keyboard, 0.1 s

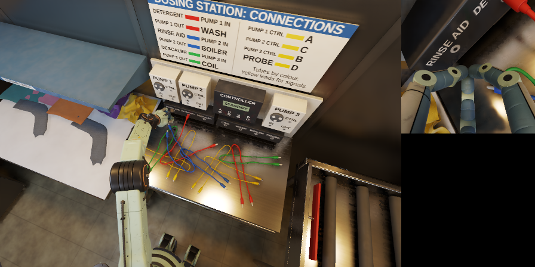R -209 931 634, 29 71 64, 0 67 -74, 2, tips 0 -9 145, 8 4 146, -8 4 145. Base. Camera 1909, -2 88 48, 100 2 0

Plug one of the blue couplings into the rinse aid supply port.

> a1 s4 q3 z25
